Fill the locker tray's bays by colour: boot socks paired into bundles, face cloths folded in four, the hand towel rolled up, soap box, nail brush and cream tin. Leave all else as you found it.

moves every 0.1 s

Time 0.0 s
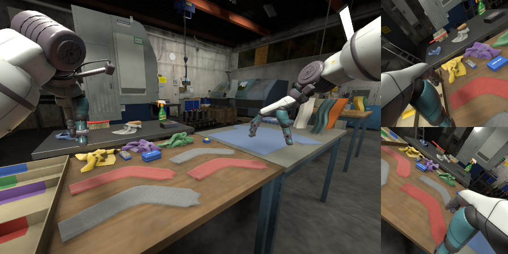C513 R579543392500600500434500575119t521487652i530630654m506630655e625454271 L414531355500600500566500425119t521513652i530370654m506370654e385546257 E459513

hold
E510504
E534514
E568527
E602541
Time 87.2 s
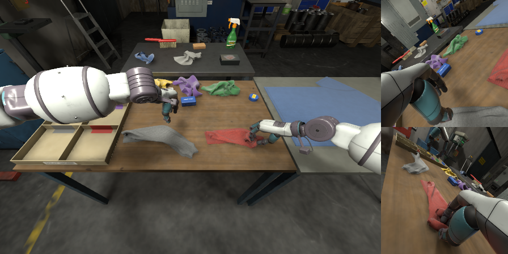C550 R581646350487598512427482566015t522541653i530577654m506578654e667559240 L477619367500600499471499404044t522475654i530410655m506410655e361557299 E500550

R500503500t500497501
Rt500499500i500500501m500499501
Rt500503499i500501500m500500501
Rt500508498i500498500m500499500
Rt501511497i500496499m500498499
Rt501515495i500492497m500496498
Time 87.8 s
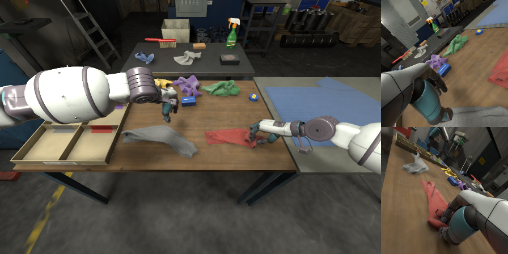C550 R581646350487598512427482566008t522547651i530575654m506576654e667559240 L477619367500600499471499404044t522475654i530410655m506410655e361557299 E500550

Rt502520493i500488496m500493498
R501504499t502520492i499487495m500493497
hold
Rt503517493i499486495m501494498
Rt503517493
hold
Rm500493498
hold
Rt503518493
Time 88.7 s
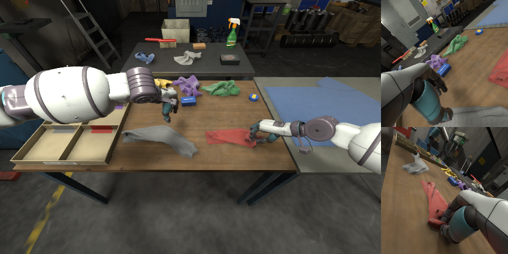C550 R581646350487598513427482566001t521553650i529574653m506574653e667559240 L477619367500600499471499404044t522475654i530410655m506410655e361557299 E500550

hold
Ri500485495
hold
R500500500m500493497
R500499500498500499500
R500498500497499497500t503519492i500485495
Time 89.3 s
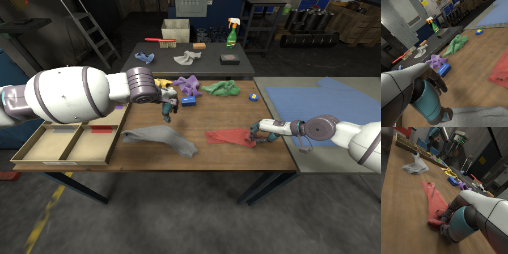C550 R581645350488599511427483566000t521553650i529574653m505573653e667559240 L477619367500600499471499404044t522475654i530410655m506410655e361557299 E500550

R499494500495498494500
R497488501494497493500m501493497
R495485502493497492500i500484494
R494485503493496492500m501493498
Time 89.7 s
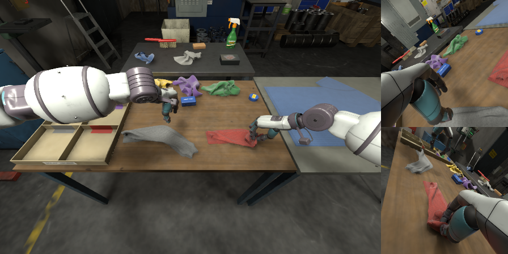C550 R579641350497600503423496564000t522553651i530573654m506572653e666560243 L477618367500600499471499404044t522475654i530410655m506410655e361557299 E500550

R493486503493495492500
R492487504494494491500
R491487505494493491500
R489488506494493490500t502520492
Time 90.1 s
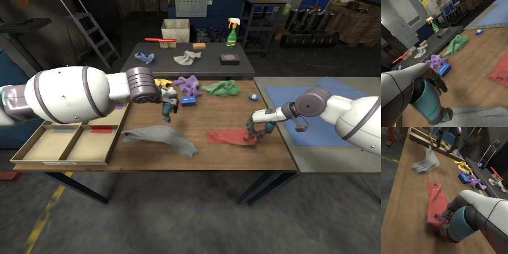C550 R577636351509599495418510557000t522553651i530573654m506571653e663562252 L477619367500600499471499404044t522475654i530410655m506410655e361557299 E500550

R488489506493493490500
R486491505494493491500
R488492505495494493500i499484494m500493497
R491494504496496494500
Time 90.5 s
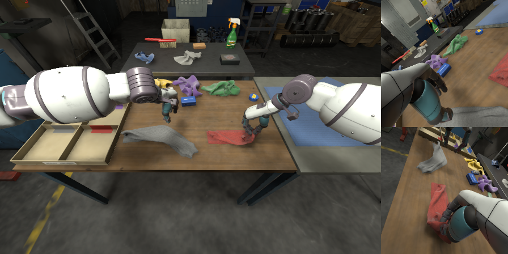C550 R573632353521597489415524548000t522553651i530573654m506571653e658565263 L477619367500600499471499404044t522475654i530410655m506410655e361557299 E500550

hold
R498499500499499499500
Rt503521491
hold
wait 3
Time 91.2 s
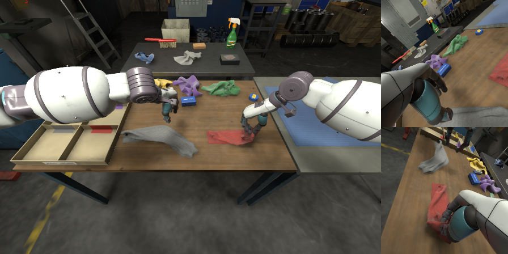C550 R572631353523597487415526546000t522553651i530573654m506571653e657566266 L477619367500600499471499404044t522475654i530410655m506410655e361557299 E500550

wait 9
R497498501499498497500
R492496502498495495500
R486494503497491493500
R484495503496489490500
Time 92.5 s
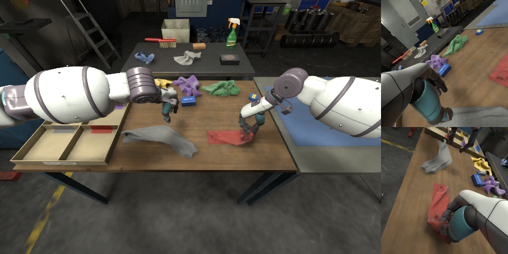C550 R570630354529595487414532540000t522553651i530573654m506571653e654566271 L477619367500600499471499404044t522475654i530410655m506410655e361557299 E500550

R482495503496488489500e480500534
R482496502496487489500
R481498501496488489500
R480501500497489488500
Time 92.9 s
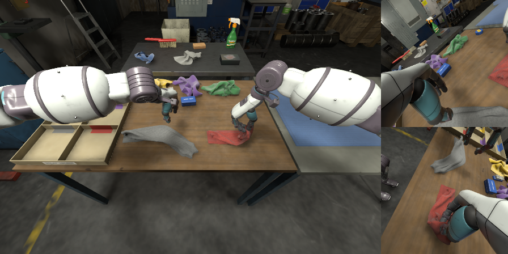C550 R563628355545589488414546523000t522553651i530573654m506571653e646567284 L477618367500600499471499404044t522475654i530410655m506410655e361557299 E500550

R480505499498489488500
R480506499498489488500
R481508499498490488500
R483509500498491488500
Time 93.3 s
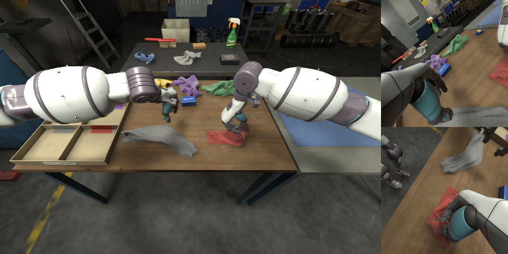C550 R556630355560580494421560509000t522553651i530573654m506570653e636568295 L477618367500600499471499404044t522475654i530410655m506410655e361557299 E500550

R485511500499492488500
R486512499499494488500
R487513499500496489500
R488514499500497489500
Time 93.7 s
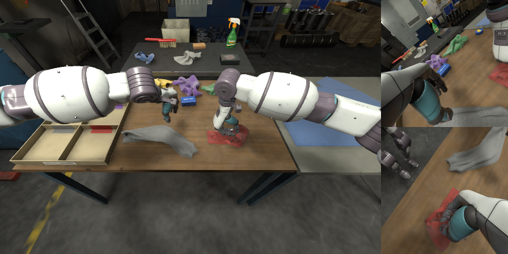C550 R551634355573569498431573502000t523553651i530573654m506570653e626571304 L477618367500600499471499404044t522475654i530410655m506410655e361557299 E500550

R491513499500497491500
R494510499500497494500
R497506499500499497500
hold
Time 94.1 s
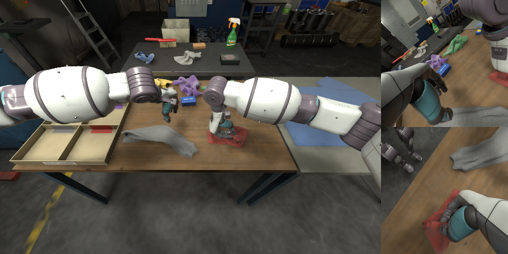C550 R549638354579561501439579500000t523553651i530572654m506570653e620573308 L477618367500600499471499404044t522475654i530410655m506410655e361557299 E500550

R500500500500500500500
hold
hold
R500502500e499497501
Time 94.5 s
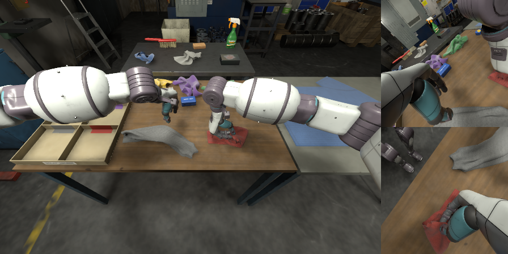C550 R548638354579561501439579500000t523553651i530572654m506570653e620573308 L477618367500600499471499404044t522475654i530410655m506410655e361557299 E500550

R499504500t502518492i499485495m500495498
R499504500t501515494i499488496m500496499
R500504500t501513495i499489496m500497499
R502500500t501507497i499492497m500499499
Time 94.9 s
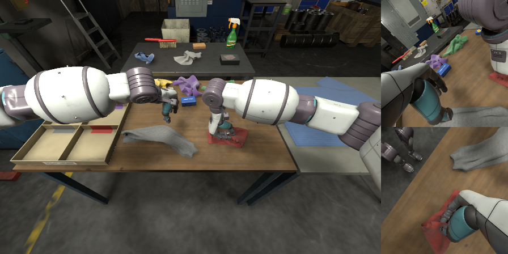C550 R548640355579561501439579500000t522552651i530572654m506570653e620573308 L477619367500600499471499404044t522475654i530410655m506410655e361557299 E500550

R503497500t500498500i500497499m500501500
R503494500t499488501i500504500m500506501
R501493501t499491502i500502501m500503502
R495492501t500489502i500505501m500505501
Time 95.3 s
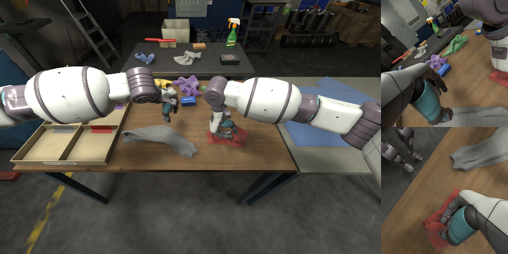C550 R549638355579561501439579500012t521542653i530575655m506575655e620572308 L477619367500600499471499404044t522475654i530410655m506410655e361557299 E500550

R488490501t500495501
R484489501t500494500i500505500m500505500
R484489501t500500499i500501500m500501500
R489490501500501504500t500498500i500503500m500503500
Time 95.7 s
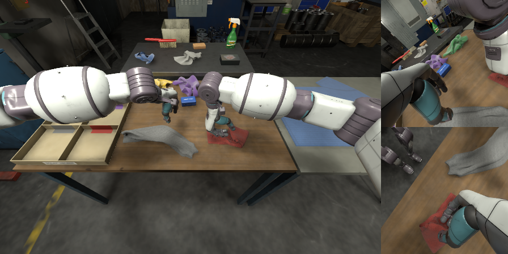C550 R543633355579562501438579500020t521538653i530579655m506578655e617571311 L477619367500600499471499404044t522475654i530410655m506410655e361557299 E500550

R496491500500501509500t500495500i500505500m500505500
R502492500501502513500t500494500m500506500
R505493499501502516500t500499500i500501500m500501500
R506493499501503518500t500498500i500502500m500502500
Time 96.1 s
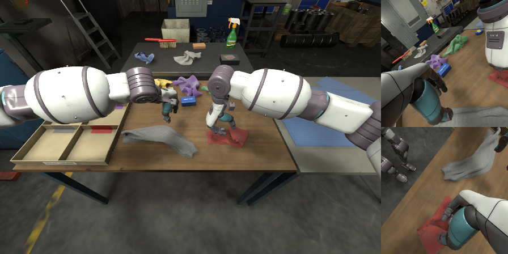C550 R543631355566575500425566502029t521533653i530583655m506583655e623571306 L477619367500600499471499404044t522475654i530410655m506410655e361557299 E500550

R507493499501503518500
R507494499501502518500e529499474
R508494499501502518500
R510494500501503518500t500499500
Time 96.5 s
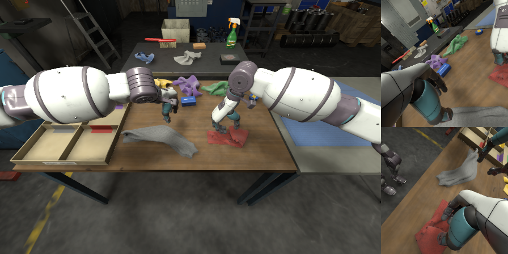C550 R545628354545589499411545506033t521532653i530585655m506585655e634571296 L477619367500600499471499404044t522475654i530410655m506410655e361557299 E500550

R512495500501503518500
R514496501501502518500
R516497500501502518500t500499500i500501500m500501500
R518497500501503518500
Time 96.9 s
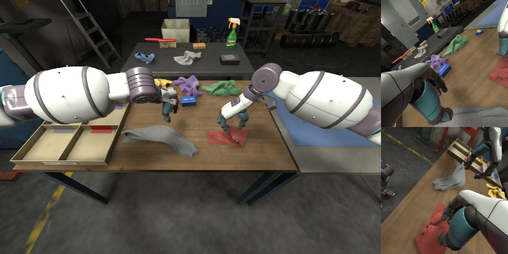C550 R549627355522598500403522509034t521531653i530585655m505585655e645572283 L477619367500600499471499404044t522475654i530410655m506410655e361557299 E500550

R520498500501503517500
R522499499501503517500
R523500499501502517500t501499500
R521501500501502515500
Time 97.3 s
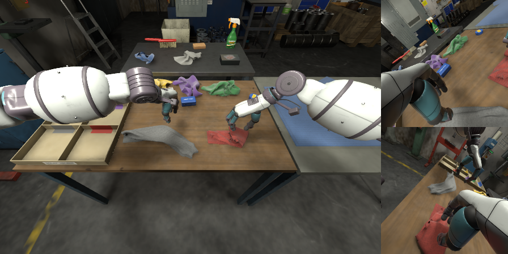C550 R557626354499600501401499513035t521530653i530586655m505586655e653572269 L477618367500600499471499404044t522475654i530410655m506410655e361557299 E500550

R516501501501502511500
R509501501500501506500e506496490
hold
hold
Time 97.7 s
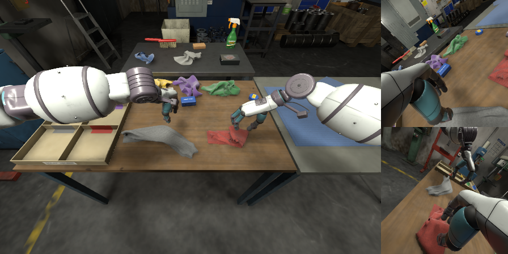C550 R560627355491600501401491514036t522530653i530586655m505586655e656571264 L477619367500600499471499404044t522475654i530410655m506410655e361557299 E500550

hold
R500500500
hold
hold
R503502500501503501500
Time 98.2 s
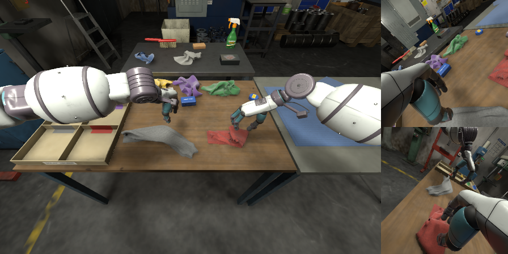C550 R560627355491600501401491514036t522530653i530586655m505586655e656571264 L477619367500600499471499404044t522475654i530410655m506410655e361557299 E500550

R506504499501506501500
R510507499501511502500
R511509500501513503500
R511512500501515504500
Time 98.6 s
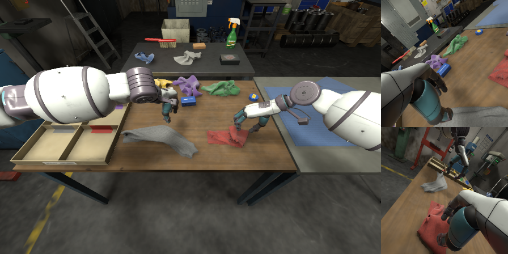C550 R563630355488599504405488529036t522530653i530586655m505586655e659569258 L477619367500600499471499404044t522475654i530410655m506410655e361557299 E500550

R509512500502515504500t500501500i500499500m500499500
R506513499502514504500
R503513499502512503500
R501514500501508502500
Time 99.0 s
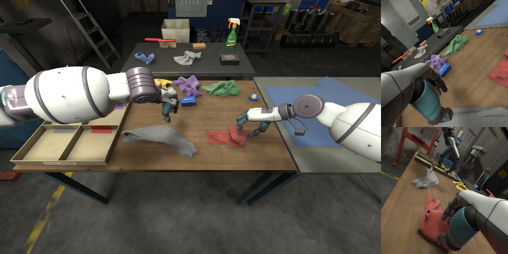C550 R565635355485599508413483546034t522531653i530585655m506585655e662568251 L477619367500600499471499404044t522475654i530410655m506410655e361557299 E500550

R500514501
R500516502
R500515502
R500513501
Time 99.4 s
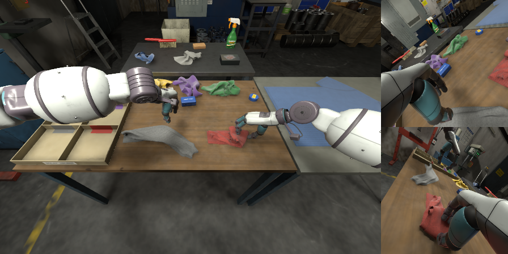C550 R565641355485598509413482547034t522531653i530585655m506585655e661570251 L477619367500600499471499404044t522475654i530410655m506410655e361557299 E500550

R500510500
R499506499
hold
hold
hold
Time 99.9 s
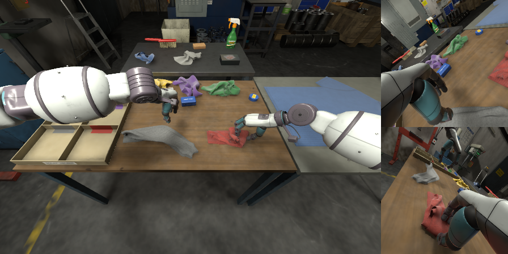C550 R565643355485598509413482547034t522531653i530585655m506585655e661571251 L477619367500600499471499404044t522475654i530410655m506410655e361557299 E500550

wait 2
R500501500i500501500
R500502500
R500503500
R500504500
R499504501
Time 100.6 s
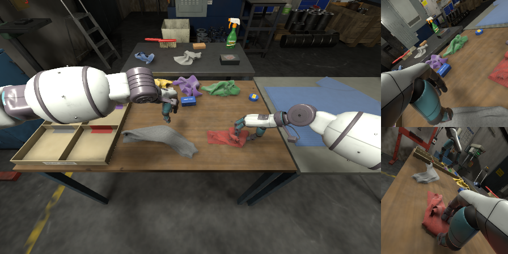C550 R565644355485598509413482547034t522531653i530586655m506585655e661572251 L477619367500600499471499404044t522475654i530410655m506410655e361557299 E500550

R499503501i500499500
R500502500
R500502500
R500502500
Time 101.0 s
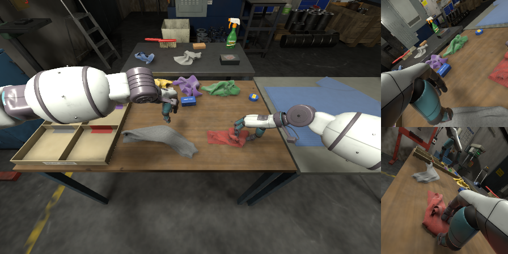C550 R565645356485598509414482547034t522531653i530585655m506585655e661572251 L477619367500600499471499404044t522475654i530410655m506410655e361557299 E500550

R500502500i500498500m500498500
R500502500i500499500m500499500
R500503500t500508499i500495499m500497499
Rt501516496i500489497m500495498
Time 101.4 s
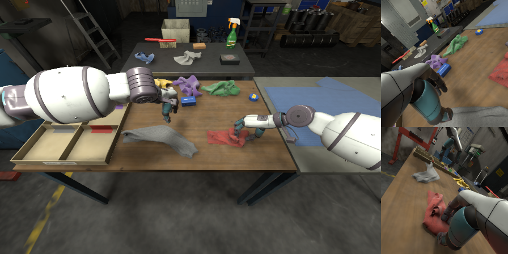C550 R565645356484598509414482547027t522535653i530583654m506583654e661573251 L477619367500600499471499404044t522475654i530410655m506410655e361557299 E500550

Rt501519495i500487497m501493498
R500502500t501512497i500491498
R500502500t500503500i500497500m500498500
R500502500t500496502i500501501
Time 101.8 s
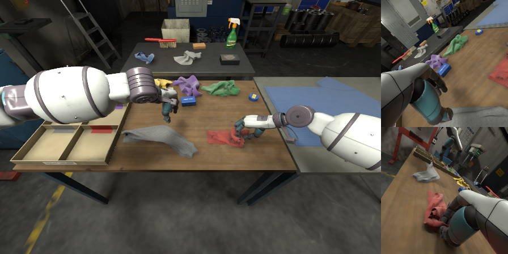C550 R565645356485598509413482547008t522547650i530574653m506577653e661573252 L477619367500600499471499404044t522475654i530410655m506410655e361557299 E500550

R500502500t499495502m500500501
R499503500t499495502i500502501m500500501
Rt499496502
Rt500497501
Ri500502501
R500503500t500498500i500503501
Rt500498501m500500501
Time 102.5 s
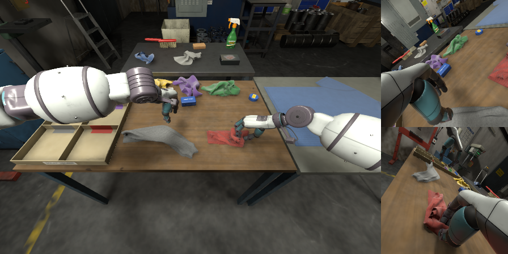C550 R565646356485598509413482547015t522540652i530574653m506577654e660573252 L477619367500600499471499404044t522475654i530410655m506410655e361557299 E500550

Rt500500501m500501500
Rt500505499i500500501m500499500
Rt501511497i500496499m500497499
Rt501512497i500495499m500496499
Rt502516495i500491497m500494498
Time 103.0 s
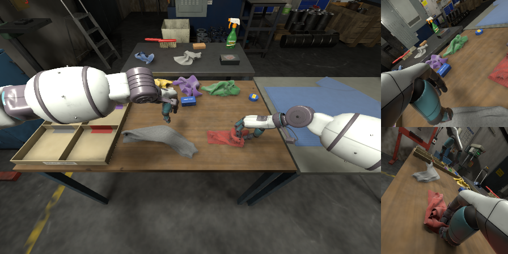C550 R565646356484598509414482547006t522547651i529572653m506575653e661573252 L477619367500600499471499404044t522475654i530410655m506410655e361557299 E500550

R500503500t502518494i500488496m500493498
Rt502518493i500487496m500493498
Rt502518493
R500504500t502519492i499486495m501493497
Rt502520492i499485494m501493497
hold
R501503500
